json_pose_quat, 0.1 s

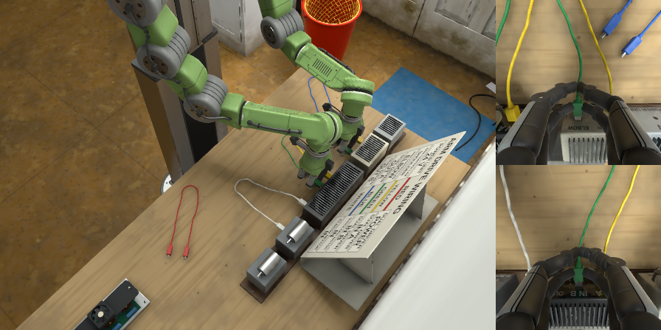R 455 -32 49, -2 0 -100, 0 100 0, 0, tips 18 -3 146, 18 6 147, -18 12 145, -18 -12 145. L 458 121 48, -2 0 -100, 4 100 0, 0, tips 18 3 146, 18 -7 147, -18 -13 146, -18 12 146. Base. Camera 787 -652 1240, -36 38 -85, 76 65 -3
{"right": {"position": [0.455, -0.032, 0.049], "rotation": [0.012, 0.001, -1.000, 0.002], "gripper": 0.000, "thumb": [0.018, -0.003, 0.146], "index": [0.018, 0.006, 0.147], "middle": [-0.018, 0.012, 0.145], "ring": [-0.018, -0.012, 0.145]}, "left": {"position": [0.458, 0.121, 0.048], "rotation": [0.008, -0.022, -1.000, -0.001], "gripper": 0.000, "thumb": [0.018, 0.003, 0.146], "index": [0.018, -0.007, 0.147], "middle": [-0.018, -0.013, 0.146], "ring": [-0.018, 0.012, 0.146]}, "base": [0.000, 0.000, 0.000]}

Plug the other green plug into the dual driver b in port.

{"right": {"position": [0.467, -0.032, 0.050], "rotation": [0.004, 0.001, -1.000, 0.001], "thumb": [0.018, 0.030, 0.122], "index": [0.018, -0.040, 0.108], "middle": [-0.018, -0.031, 0.113], "ring": [-0.018, 0.031, 0.114]}, "left": {"position": [0.470, 0.121, 0.050], "rotation": [0.005, -0.022, -1.000, -0.002], "thumb": [0.019, -0.031, 0.121], "index": [0.018, 0.038, 0.109], "middle": [-0.018, 0.033, 0.112], "ring": [-0.018, -0.033, 0.112]}}
